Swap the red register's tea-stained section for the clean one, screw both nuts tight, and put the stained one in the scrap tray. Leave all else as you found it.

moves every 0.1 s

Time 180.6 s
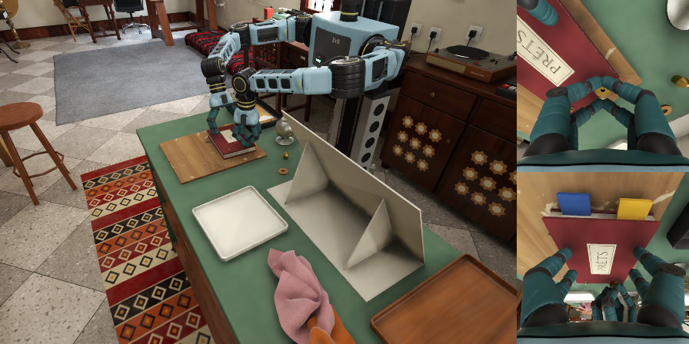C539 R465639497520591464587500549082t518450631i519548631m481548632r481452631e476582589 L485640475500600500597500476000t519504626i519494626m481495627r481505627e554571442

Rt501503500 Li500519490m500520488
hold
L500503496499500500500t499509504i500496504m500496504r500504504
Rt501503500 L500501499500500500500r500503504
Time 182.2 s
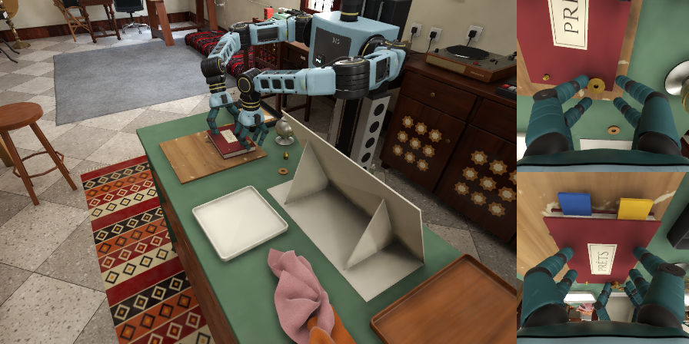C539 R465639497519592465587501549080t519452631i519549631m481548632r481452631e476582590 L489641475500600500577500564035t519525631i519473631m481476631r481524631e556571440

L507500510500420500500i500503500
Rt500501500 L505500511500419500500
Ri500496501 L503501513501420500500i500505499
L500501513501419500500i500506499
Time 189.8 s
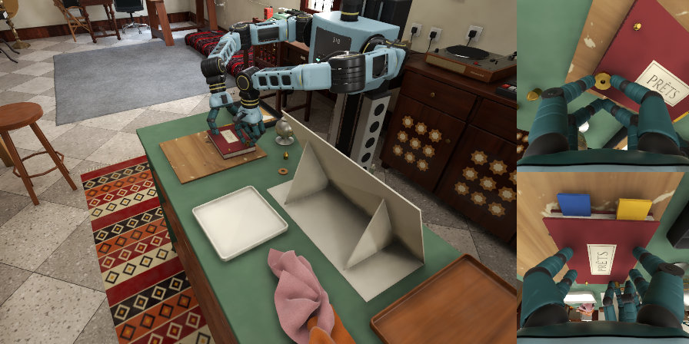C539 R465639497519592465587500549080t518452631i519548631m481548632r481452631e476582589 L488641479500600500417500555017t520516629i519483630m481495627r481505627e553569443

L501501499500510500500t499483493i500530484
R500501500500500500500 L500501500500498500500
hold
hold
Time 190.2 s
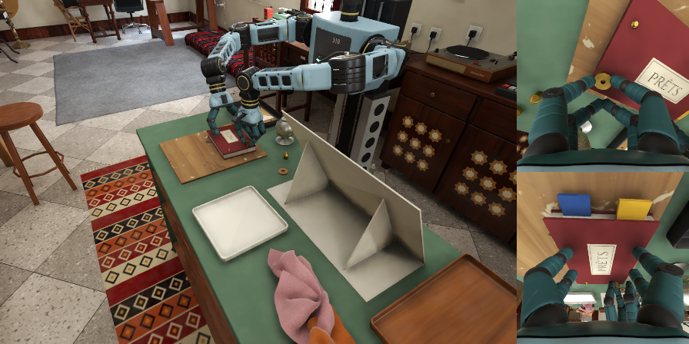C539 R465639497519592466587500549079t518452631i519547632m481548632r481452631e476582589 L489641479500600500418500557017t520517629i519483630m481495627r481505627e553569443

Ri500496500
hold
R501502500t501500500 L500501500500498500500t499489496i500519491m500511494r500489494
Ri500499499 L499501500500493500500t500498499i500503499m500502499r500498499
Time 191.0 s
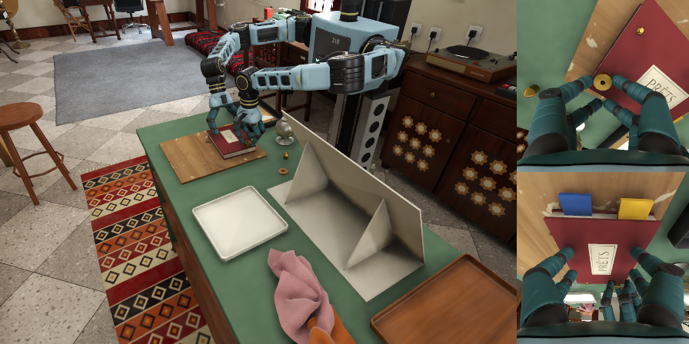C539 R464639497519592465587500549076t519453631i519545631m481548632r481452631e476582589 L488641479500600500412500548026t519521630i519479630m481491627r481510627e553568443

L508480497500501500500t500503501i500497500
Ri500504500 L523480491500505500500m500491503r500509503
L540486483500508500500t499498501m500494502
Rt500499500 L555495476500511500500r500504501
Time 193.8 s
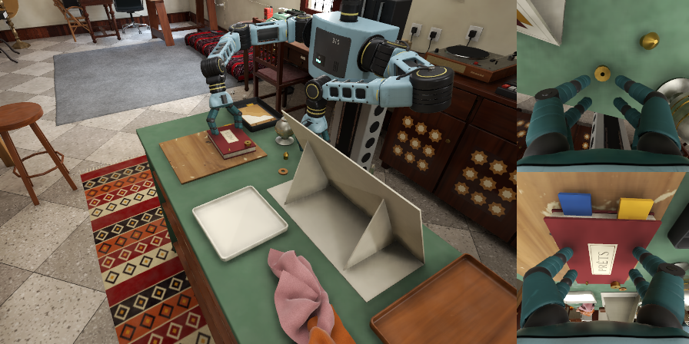C539 R464639497519592465587500549080t519452631i519548631m481548632r481452631e476582589 L542644470500600500425500566032t518524631i519476631m481476631r481524631e600571424

Rt500501499
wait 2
R501503501 L501506500
R501504501t500499500 L501511500
R500505500t500499501 L501515500
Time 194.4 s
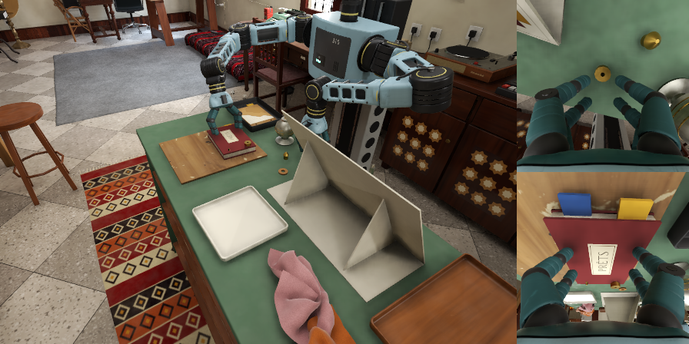C539 R465639497519592465587500549079t519452630i519548631m481548632r481452631e476582589 L542645470500600500425500566032t518524631i519476631m481476631r481524631e600571424

R500506500 L500516499t500495500i500505500m500505500r500495500
R500507501 L499514500i500509500r500491500
R501508501 L499510500t500495500i500506501m500505500r500496501
R501510501 L499507500t500495500m500505500r500496500
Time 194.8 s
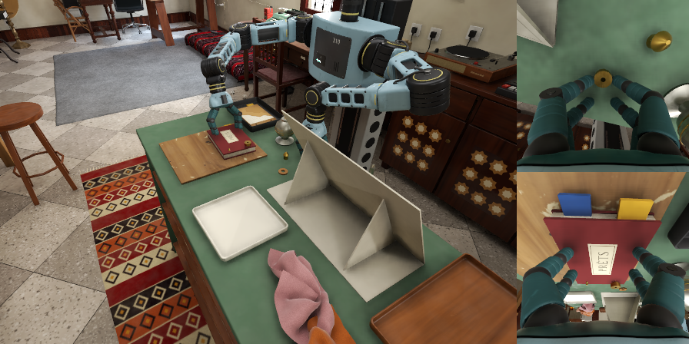C539 R464639497519592465587500548079t518453631i519548631m481548632r481452631e476582589 L542650470500600500425500566022t518520631i519481631m481480631r481518631e598573424

R500510501 Li500499500m500505500r500497500
Lt500498499i500504499m500503499r500496499
Lt500495498i500510496m500507497r500491497
Rt500499501i500501501 Lt500491496i500516494m500511495r500487495
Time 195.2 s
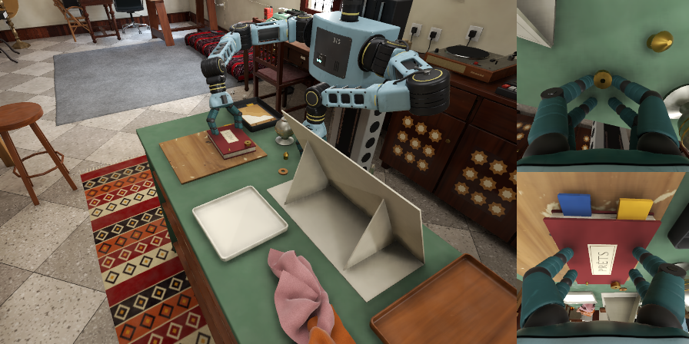C539 R464639497519592465588500548079t518452631i519548631m481548632r481452631e476582589 L542650470500600500425500566020t518518631i519482631m481484630r481515630e598573424

L500502500m500511495r500488495
Lt500490497i500515495
R501511501t501498500i500500501 Lm500504499
L500500501501500500500r500497499
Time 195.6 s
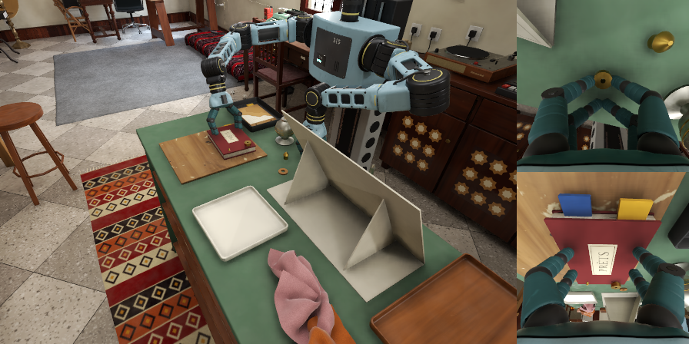C539 R464639497518592465588501548079t518453632i519548631m481548632r481452631e476582589 L542650470500600500425500566018t518517631i519483630m481492627r481506627e598573424

L499490501501499500500
Rt501497500 L497480500500495500500
L488473498500479500500
L477472496500460500500e487486502
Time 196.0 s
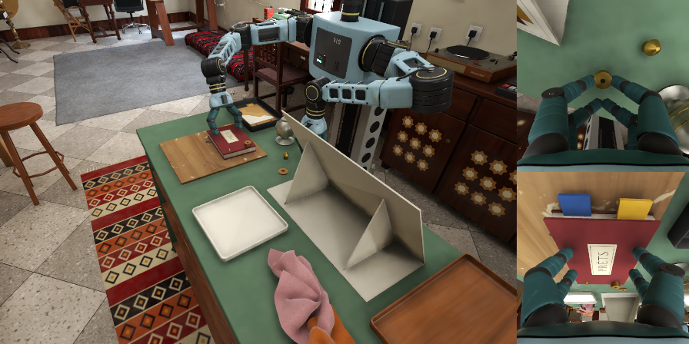C539 R465639497519592466588500548079t518452631i519548631m481548632r481452631e476582588 L540644469499600500417499556018t518517631i519483631m481493627r481506627e599572424

L466477493500443500500e478485502
L459481492500432499500e469487504
L454487491500427499500e465490505
Ri500501500 L450489490500425500500e463491507
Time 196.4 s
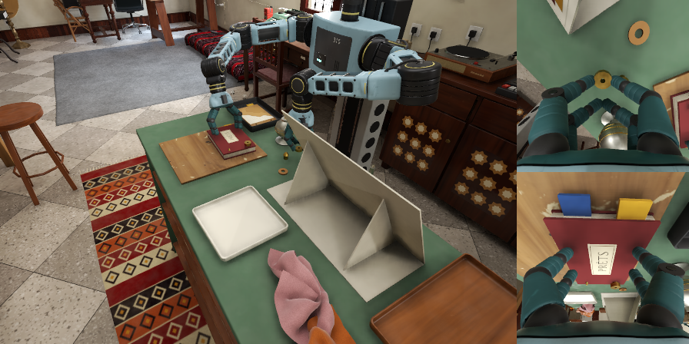C539 R465639497519592466587500548079t518452631i519548631m481548632r481452631e476582588 L528638467500600500401500487018t518517631i519483631m481493627r481506627e591568425

L445492490500424501500e460491510
Rt501497499 L441495491500424501500e456494513
L437497493500424501500e452495517
L434498495500424501500e450496521
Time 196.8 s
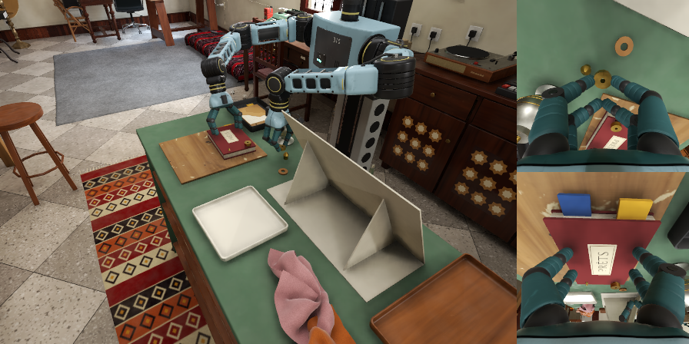C539 R465640497519592466587500549080t518452631i519548631m481548632r481452631e476582588 L509636464500600501443501418018t518517631i519483631m481493627r481506627e577566429

Rt502498500 L434497495500424501500
R500510501i500501501 L435497495500424501500
L436498494499424501500
L436500493499424501500
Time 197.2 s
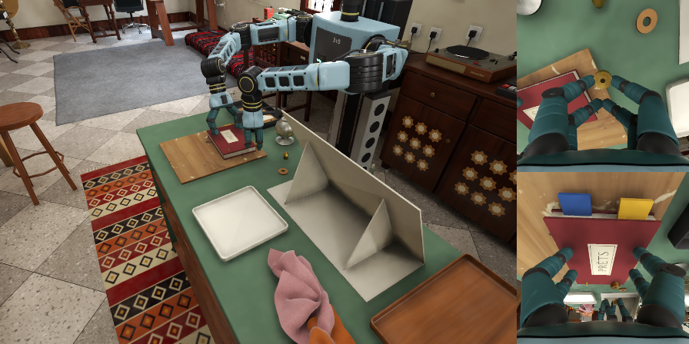C539 R464639497519592466587500549080t519452631i519548631m481548632r481452631e476582588 L488635462500600500523500403018t518517631i519483631m481493627r481506627e561566437

L433504493499425501500
Ri500501501 L433508493499429501500
L446509495499444501500
Rt501497501 L464509497499462501500
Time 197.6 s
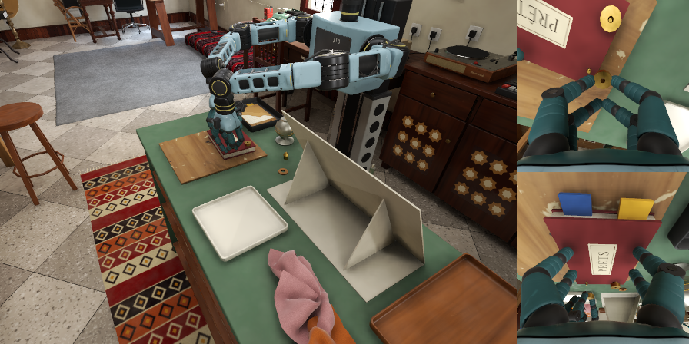C539 R464639497519592466587500549080t519452631i519548631m481548632r481452631e476582588 L468636459501600501582499443018t518517631i519483631m481493627r481506627e545570452

Ri500501501 L480507498499478502500
L490505499499489502500
Ri500501501 L495504499499495501500t500492497i500516494
hold
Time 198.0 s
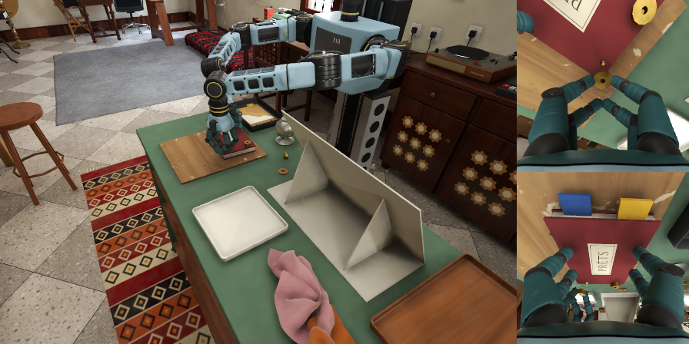C539 R464639497519592465587501549080t519452631i519548631m481548632r481452631e476582589 L465637459500600500589500455018t518517631i519483631m481493627r481506627e541573458

Rt500497500
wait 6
L500501499
Rt501497499
hold
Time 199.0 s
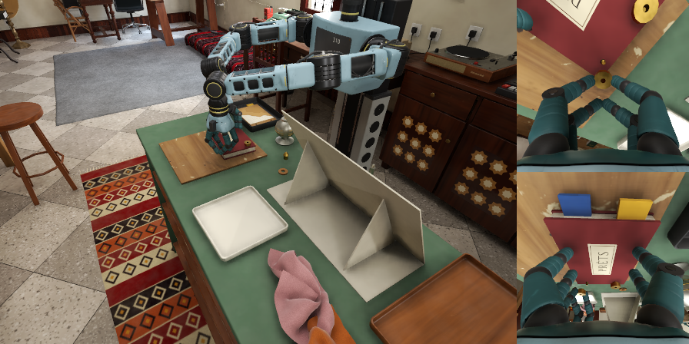C539 R464639497519592465588500548080t518452631i519548631m481548632r481452631e476582589 L465638459500600500589500455018t518517631i519483631m481493627r481506627e541573458

hold
Ri500501500 L499502500
Rt501497500
hold
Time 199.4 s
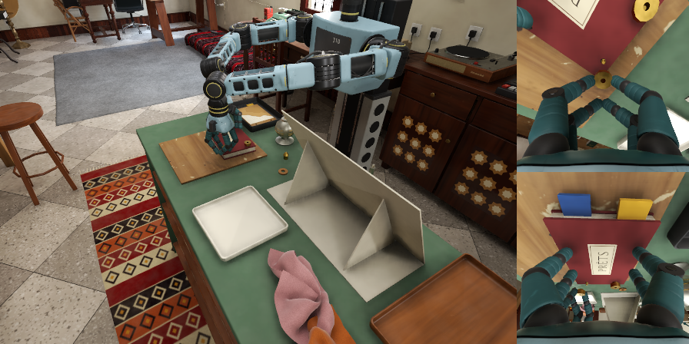C539 R464639497519592466587500549080t519452631i519548631m481548632r481452631e476582588 L465638459500600500589500455018t518517631i519483631m481493627r481506627e541573458

Ri500502500 L501501501
L503502505
L505503509
L506504511
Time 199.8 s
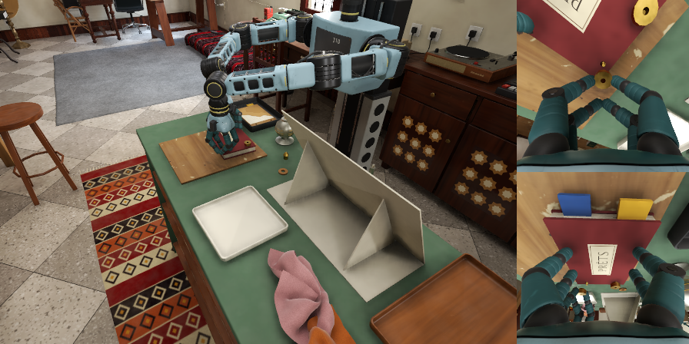C539 R464639497519592466587500549080t519452631i519548631m481548632r481452631e476582589 L465638460500600500589500455018t518517631i519483631m481493627r481506627e541573457

L505504511
Rt501498501 L504503508
hold
L501503502
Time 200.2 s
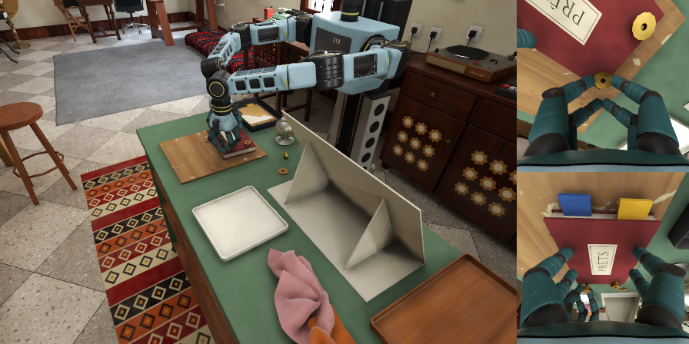C539 R464639497519592465587501549080t519452631i519548631m481548632r481452631e476582589 L467639463500600499589500455018t518517631i519483631m481493627r481506627e542572456

L500504501
L500505501
Ri500502501 L500506500
hold
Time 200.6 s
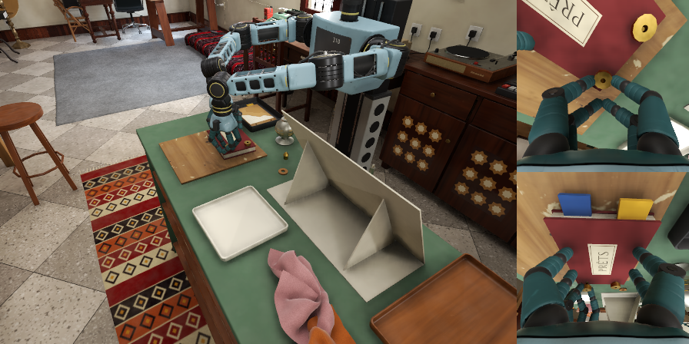C539 R464639497518592465587501548080t519452631i519548631m481548632r481452631e476582589 L467640463500600500589500455018t518517631i519483631m481493627r481506627e542572456

hold
hold
hold
L497501503500524500500t500489496i500519492m500506497r500494497
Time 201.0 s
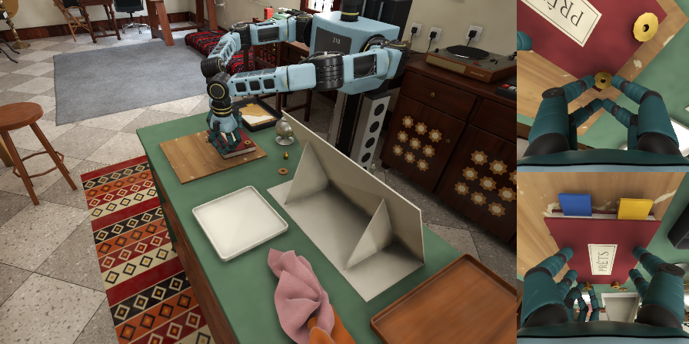C539 R464639497519592465587501549080t519452631i519548631m481548632r481452631e476582589 L467640463500600500589500455018t518517631i519483631m481493627r481506627e542573456

L493501507500549500500t500488496i500520491m500507497r500493497
L492501510500569500500
Rt501498499 L494501512500577500500m500507497
L496501513500580500500
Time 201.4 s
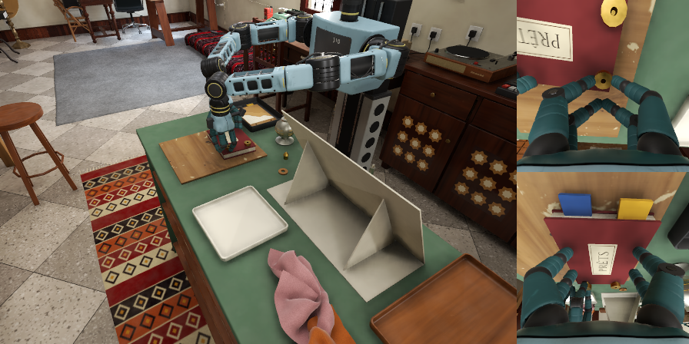C539 R464639497519592465587501549080t519452631i519548631m481548632r481452631e476582589 L465640465500600500547500412017t518517631i519484631m481493627r481505627e540574459

Ri500501500 L498502515500581500500
Rt501497500 L501502515500581500500
L504502514500581500500
L507502512500581500500
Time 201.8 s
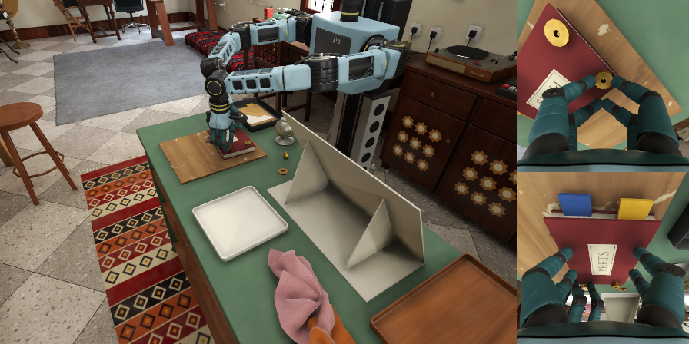C539 R464639497519592466587500549080t519452631i519548631m481548632r481452631e476582588 L465640470500600500461500408017t518518631i519484630m481493627r481505627e540575459

Ri500501501 L509502510500581500500
Re500504499 L511502507500581500500e507495489
L513501504500581500500
L514501501500581500500
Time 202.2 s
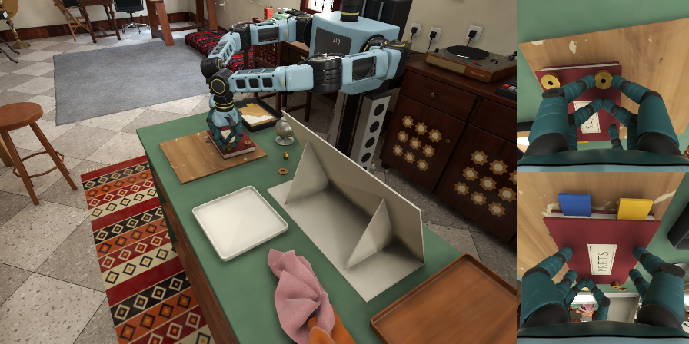C539 R464639497519592466587500549080t519451631i519548631m481548632r481452631e476582588 L468640473499600500404500472017t518517631i519484630m481493627r481505627e542574456

L514502498500581500500
L513502495500581500500
Rt500498501 L512502492500581500500
L510502490500580500500
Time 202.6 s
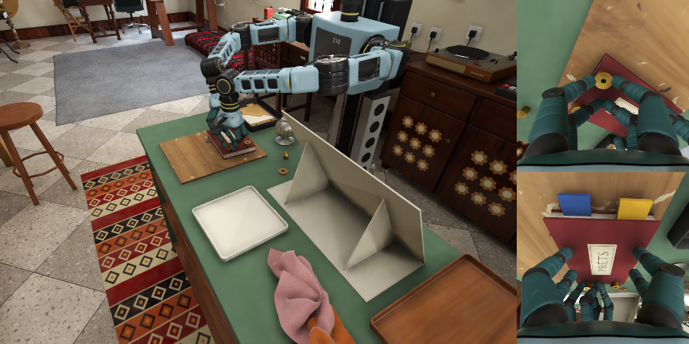C539 R464639497519592466587500549080t519451631i519548631m481548632r481452631e476582588 L473640472499600500418499558017t518518631i519484630m481493627r481505627e545574451

Rt500499501 L507502488500580499500
L504502487500581499500
Rt501499500 L502502487500581500500
L499502488500581500500
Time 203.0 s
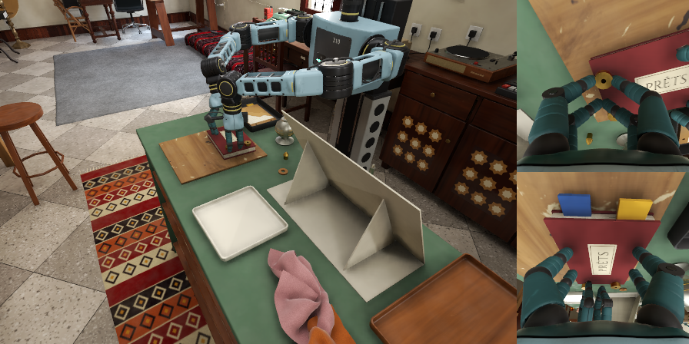C539 R464639497519592465588500548080t518452632i519548631m481548632r481452631e476582589 L475641468500600500493499600017t518518631i519484630m481493627r481505627e548575448

L496502488500581500500
L493502489499581500500
L491502490499581500500t500491497i500515494m500505498r500495497
L489502493500581500500t500497499i500505498m500502499r500498499
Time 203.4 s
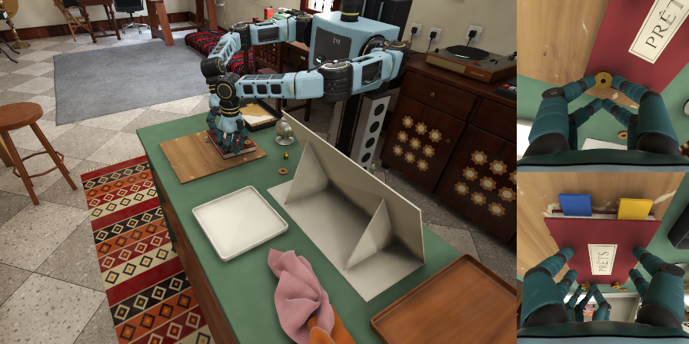C539 R464639497519592466587500548080t518452631i519548631m481548632r481452631e476582589 L473641463500600500573500568018t518517631i519484630m481493627r481505627e547576449

L490502495500573500500t500501500i500499500m500499500r500501500
Ri500501500 L496502499500532500500t500503500i500497500m500497500r500503500
L503502503500484500500t500505500i500496500m500495500r500505500e501496498
L508502505500447500500t500508500i500493500m500488502r500513502
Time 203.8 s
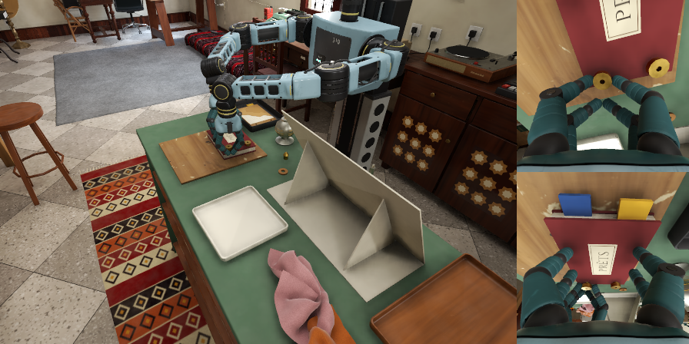C539 R464639497519592465587501548080t518452631i519548631m481548632r481452631e476582589 L471641463500600500596500528024t518520631i519480631m481491627r481508627e546577450

L509501506500429500500t500505500i500493500m500487503r500514503
L509502508500422500500t500502500i500496500m500489503r500512503
Rt501499500 L507502510500420500500i500499500m500493502r500508502
L505501512500419500500i500501500m500496501
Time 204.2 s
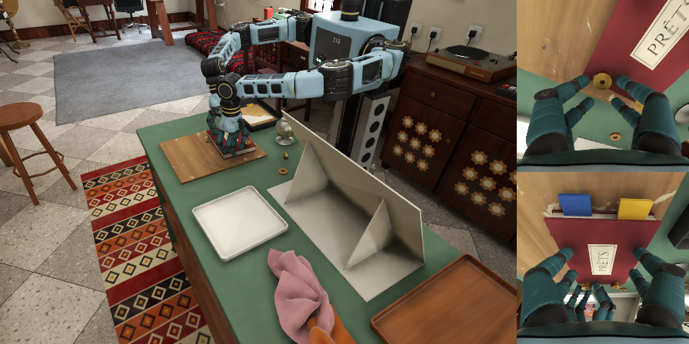C539 R464639497519592465587501548080t519452631i519548631m481548632r481452631e476581589 L474641465500600500546500589034t518525631i519474631m481478630r481521630e548575448

L502501513500419500500m500497501r500503501
L499501513501419500500e496495505
Rt501499500i500500501 L496502512501419500500e493495508
L493502511501419500500
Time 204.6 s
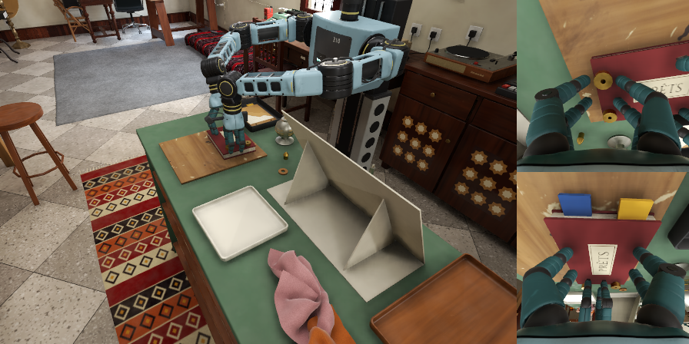C539 R464639497519592465587501549080t519452631i519549631m481548632r481452631e476581589 L474641469500600500460500592033t518525631i519475631m481476631r481524631e547574449

L491501509501419499500
L490501507500419499500
L489501505500419499500
L488501503500419500500
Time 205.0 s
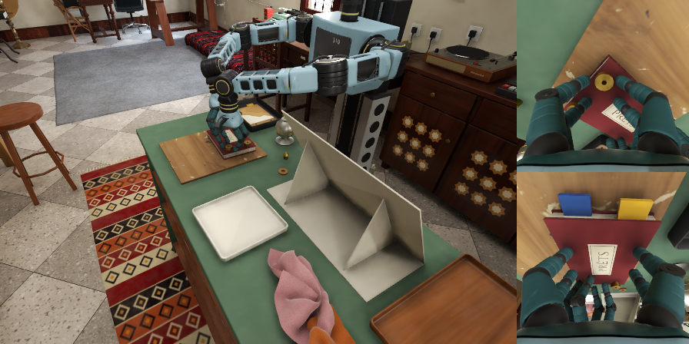C539 R464639497519592466587500549080t519452631i519548631m481548632r481452631e476582589 L471641472500600501404500526033t518525631i519475631m481476631r481524631e544574453

L487501500500419500500
L488500497500419500500
L488500495500420500500
L490500493500420500500
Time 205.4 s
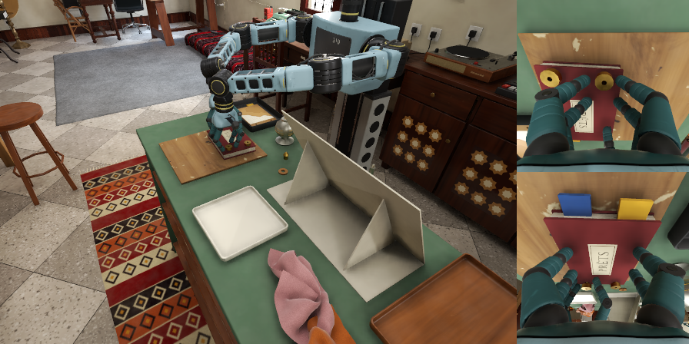C539 R464639497519592466587500549081t519452631i519548631m481548632r481452631e476582589 L467641472500600501419500442033t518525631i519475631m481476631r481524631e541574457

L491501491500419500500
L495501489500419500500
L498502488500419500500
L501502487500419500500
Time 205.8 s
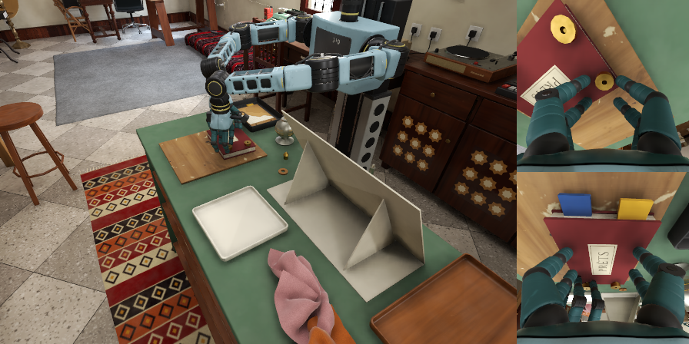C539 R464639497519592465587500549081t519452631i519548631m481548632r481452631e476582589 L465641468499600500494500400033t518525631i519475631m481476631r481524631e540575459

L503502487500419500500t500495500i500505500m500505500r500495500
L506501489500419500500t500490500i500510500e504492493
L508501491500423500500t500495500i500504500m500505500r500495500
Ri500499501 L507501494501444500500i500504500m500505500r500495500
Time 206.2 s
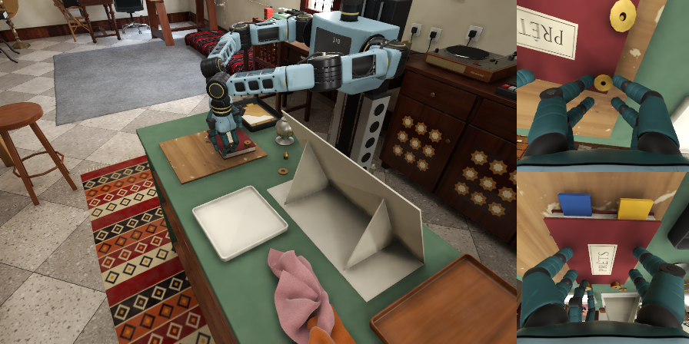C539 R464639497519592466587500549081t519452631i519548631m481548632r481452631e476581589 L466641464499600499574500432022t518519631i519481631m481480631r481520631e542573456

L504502497501468500500t500499500i500501500m500503500r500497500
Lt500494499i500508498m500507498r500493498
Lt500489497i500515495m500513495r500487495
Lt500486495i500520492m500518492r500483492
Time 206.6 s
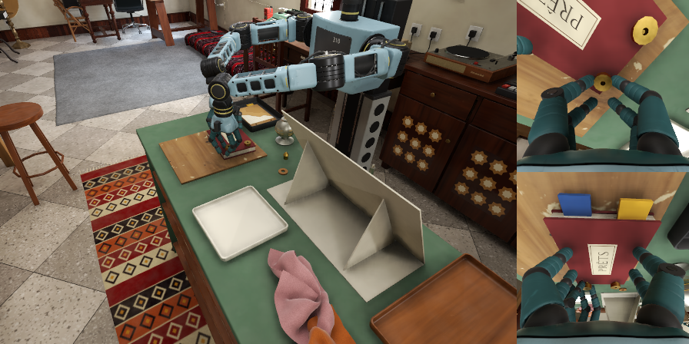C539 R464639497519592466587500549081t519452631i519548631m481548632r481452631e476581588 L467641464499600500589501455019t518517631i519482631m481487630r481513630e543572455

Lm500514494
L499501500500504500500t500485494i500523490m500512495r500489495
L496501502500525500500
L494501504499549500500t500485494r500490496
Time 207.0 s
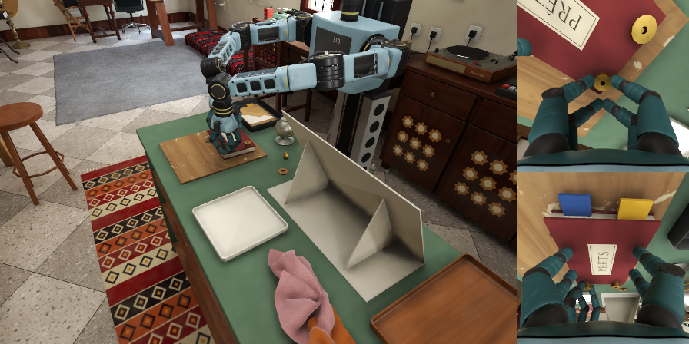C539 R464639497519592466587500549081t519452631i519548631m481548632r481452631e476581588 L467641464499600500586501449017t518516631i519483631m481495627r481506627e542572455

L493502506499567500500
Rt501500501 L493502509500576500500i500521491m500508496r500491496
L494502511500579500500t500487495i500520492m500507497r500493497
L496502513500580500500i500519492m500506497r500494497
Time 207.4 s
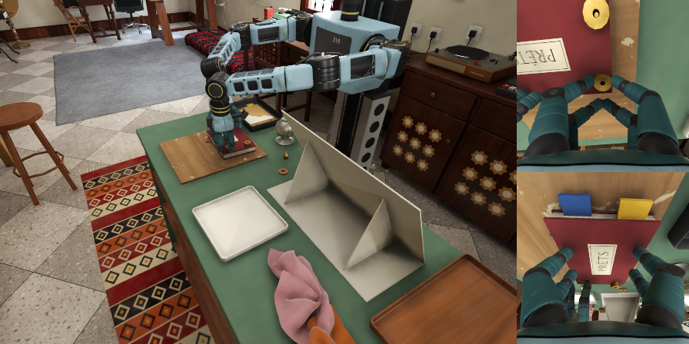C539 R464639497519592465587500549080t519452631i519548631m481548632r481452631e476581589 L465641466499600500526501404017t518516631i519483631m481494627r481506627e540574458

L499502513499581500500
L502501513500581500500t500488496i500518493m500505497r500495498
L505501512500581500500
L508501510500581500500
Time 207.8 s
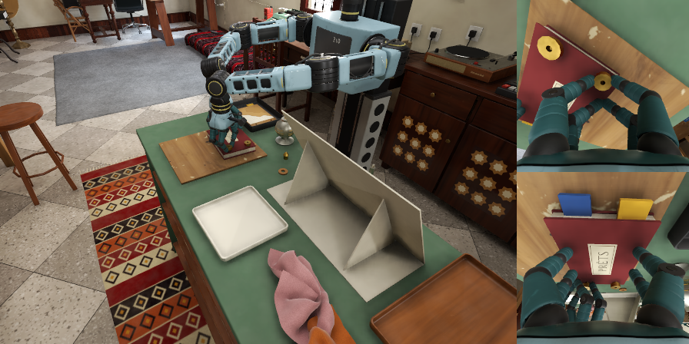C539 R464639497519592465587501549080t519452631i519548631m481548632r481452631e476581589 L466641470500600500442500419018t519517631i519483631m481494627r481506627e540575459

L510501508500581501500i500517493m500505498
L512501505500581501500t500489496m500504498
Ri500499501 L513501502500581500500
L513501499500581500500
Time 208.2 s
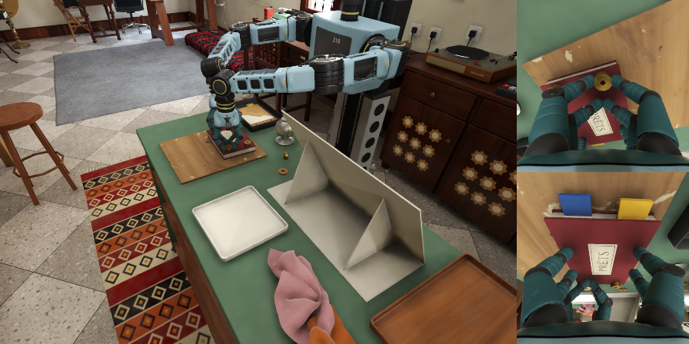C539 R464639497519592465587501549080t519452631i519548631m481548632r481452631e476581589 L469641472499600500400499494018t519517631i519483631m481494627r481506627e543574454

L512501496500581500500i500516494r500496498
L512501494500581500500
L510501491500581500500
Rt500500499e500504499 L508501489500581500500e507498491
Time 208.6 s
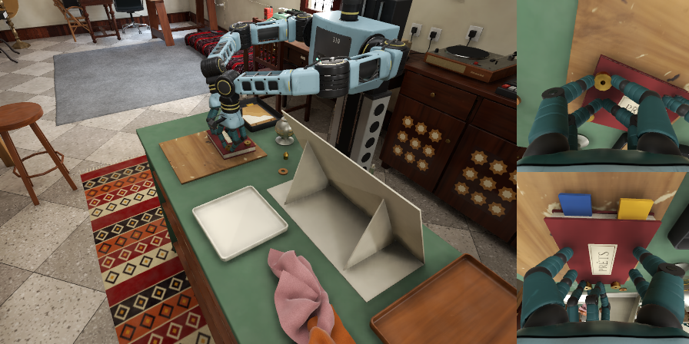C539 R464639497519592465587501549080t519452631i519548631m481548632r481452631e476581589 L473641471499600501433499574018t519517631i519483631m481494627r481506627e546575450

Ri500498501 L506501488500581500500
L503501487499581500500
L500501487499581500500
Rt501500501 L497501487499580500500
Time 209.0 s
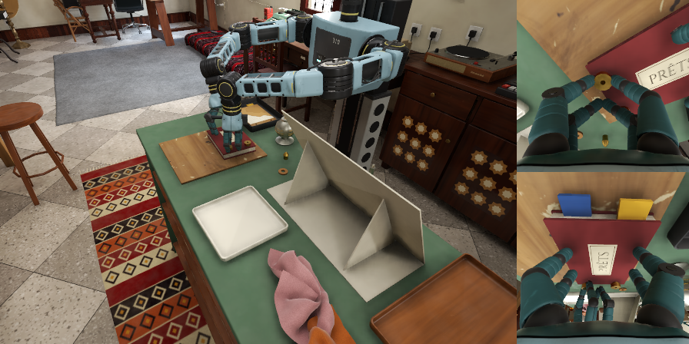C539 R464640497520592466587499549081t518452630i519548631m481548632r481452631e476581588 L474641467500600500516500599018t519517631i519483631m481494627r481506627e548575448

L494501488500580500500i501517494
L491502489500581500500t500491497i501513495m500503498r500497498
Rt501501501 L489502492500581500500t500497499i500504498m500501499r500499499
L489502494499573500500t500501500i500499500m500499500r500501500
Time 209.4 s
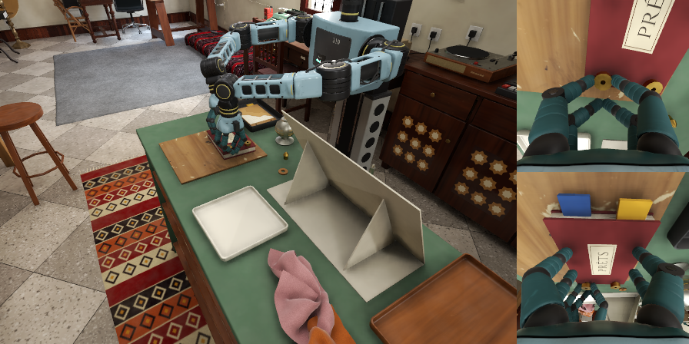C539 R464639497519592466587500549081t518451631i519548631m481548632r481452631e476581588 L472641463500600500586500550018t519517631i519483631m481493627r481506627e546577450

L495501498499532500500t500503500i500497500m500497501r500503501
L503500500500484500500t500505500i500495500m500495501r500505501
L508500504500447500500t500508500i500491500m500488502r500513502
L511501506500428500500t499505500i500495500m500487503r500514503e507493491
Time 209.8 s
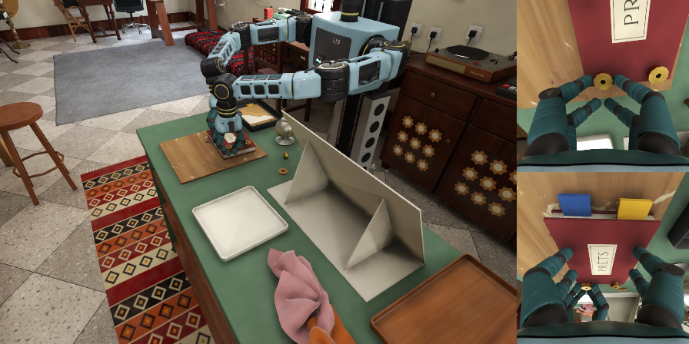C539 R464639497519592466587500549080t518451631i519548631m481548632r481452631e476581588 L471641463500600500590500543028t519522631i519478631m481488628r481511628e546577450

Rt501501501 L509502509500422500500m500488502r500512502
L507502511500420500500m500492502r500507502
L504502512501419500500t500499500r500504501
Rt501501500 L502501512501419500500
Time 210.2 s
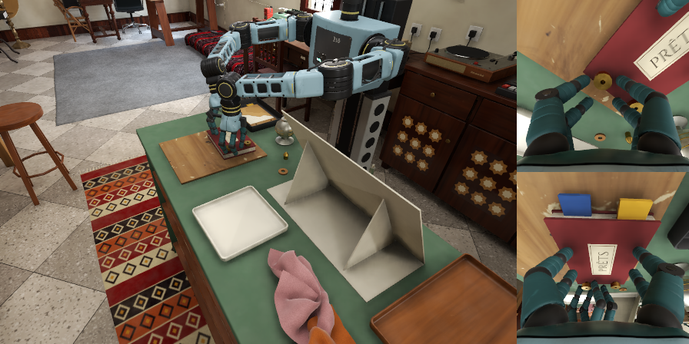C539 R464639497519592465587500549080t519452632i519548631m481548632r481452631e476581588 L474641466500600500526500597034t518525631i519475631m481477631r481523631e547575448

L499501512501419500500
Ri500498500 L496501512500419500500m500499500r500501500
L494501511500419499500
Re500504500 L492502509500419499500e491496512
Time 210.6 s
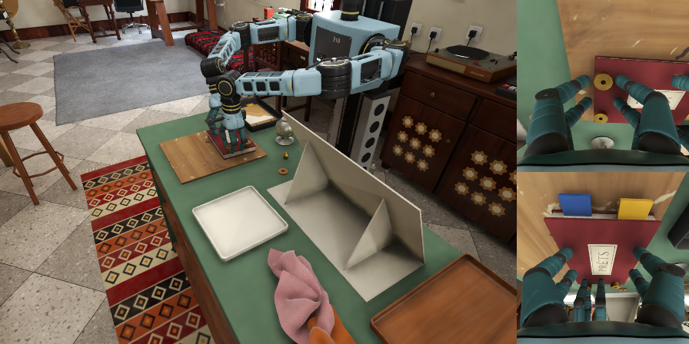C539 R464639497519592465587500549081t519452631i519548631m481548632r481452631e476581588 L474641470500600500441500581033t519524631i519475631m481476631r481524631e546575450

Rt501502500 L490502507500419500500
Ri500498501 L488501504500419500500
L487501502500419500500
Rt501502501 L487501499500419500500
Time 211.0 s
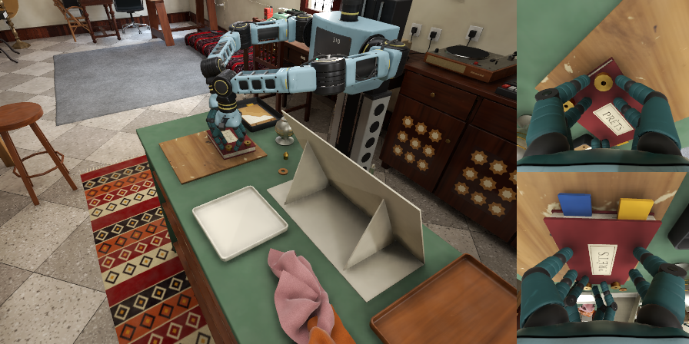C539 R464640497519592465587500549081t519452631i519549631m481548632r481452631e476581588 L470641472500600500400500505033t519524631i519475631m481476631r481524631e543574454

L488501497500419500500
L489501494500419500500
L491501491500419500500
L492501490500419500500
